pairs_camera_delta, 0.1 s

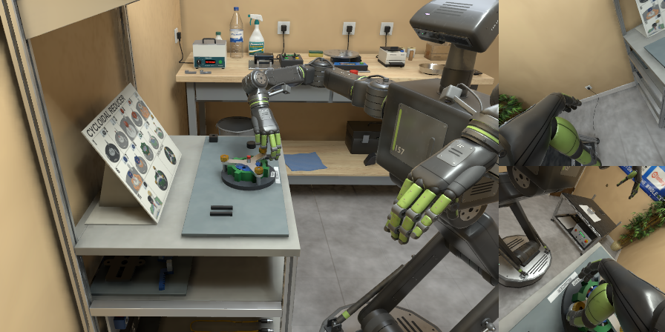R 64 -47 1243, 0 88 47, 32 44 -84, 63, tips 15 6 124, 23 84 126, 7 84 125, -10 40 66, -22 40 59. L 274 85 616, 0 89 46, 94 -16 31, 96, tips 15 12 123, 21 -106 124, 4 -106 125, -13 -107 122, -28 -104 102. Base. Camera 618, 1 -89 -46

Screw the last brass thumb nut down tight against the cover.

R: position x=+5 y=+6 z=-13 rotation rx=-0.2 ry=+0.1 rz=+0.0 grip=-12 thumb thumb_x=+0 thumb_y=+3 thumb_z=+0 index index_x=+0 index_y=+1 index_z=+0 middle middle_x=+0 middle_y=+0 middle_z=+0 ring ring_x=+0 ring_y=+0 ring_z=+0 little little_x=+0 little_y=+0 little_z=+0 | L: position x=+1 y=+0 z=+0 rotation rx=+0.0 ry=+0.0 rz=+0.1 | base forward=+0 left=+0 turn_left=+0.0
